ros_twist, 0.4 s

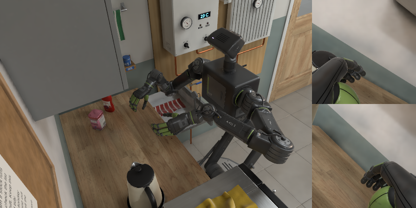R 490 -207 1086, 38 12 -92, 87 29 40, 51, tips 14 14 124, 21 80 125, 4 80 125, -13 80 122, -27 83 109. L 500 120 1254, 44 -83 -34, -88 -47 0, 73, tips 15 -3 124, 21 -91 125, 4 -91 125, -13 -91 122, -27 -93 108. Base. Camera 803 876 2002, -28 -73 -62, -90 43 -9

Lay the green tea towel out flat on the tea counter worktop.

right_twist: {linear: {x: 0.053, y: -0.153, z: 0.141}, angular: {x: -0.70, y: -0.70, z: 0.24}}
right_gripper: {position: 0.051}
right_thumb: {thumb_x: 0.000, thumb_y: 0.000, thumb_z: 0.000}
right_index: {index_x: 0.000, index_y: 0.000, index_z: 0.000}
right_middle: {middle_x: 0.000, middle_y: 0.000, middle_z: 0.000}
right_ring: {ring_x: 0.000, ring_y: 0.000, ring_z: 0.000}
right_little: {little_x: 0.000, little_y: 0.000, little_z: 0.000}
left_twist: {linear: {x: 0.000, y: -0.001, z: 0.000}, angular: {x: 0.00, y: 0.00, z: 0.00}}
left_gripper: {position: 0.073}
left_thumb: {thumb_x: 0.000, thumb_y: 0.000, thumb_z: 0.000}
left_index: {index_x: 0.000, index_y: 0.000, index_z: 0.000}
left_middle: {middle_x: 0.000, middle_y: 0.000, middle_z: 0.000}
left_ring: {ring_x: 0.000, ring_y: 0.000, ring_z: 0.000}
left_little: {little_x: 0.000, little_y: 0.000, little_z: 0.000}
cmd_vel: {linear: {x: 0.000, y: 0.000}, angular: {z: 0.000}}
